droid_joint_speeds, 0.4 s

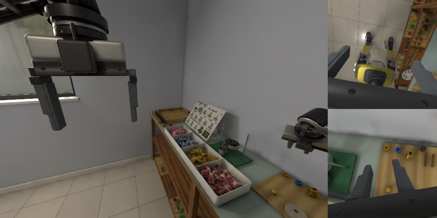R joints 98 102 -91 95 -124 78 61, 339 -691 1091, 24 -57 -79, -92 -39 0, 36. L joints 124 15 -73 85 -56 115 -98, 342 30 1315, 0 0 -100, 0 -100 0, 110. Torso joints 472. Base. Camera 131 -28 1390, 91 -28 -30, -29 -96 0

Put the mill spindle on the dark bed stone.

[0.00, -0.01, 0.00, 0.00, 0.00, 0.00, 0.00, 0.67, -0.01, 0.00, 0.00, -0.01, -0.01, 0.00, -0.01, 0.00, 0.000, -0.285, 0.026, -0.442]
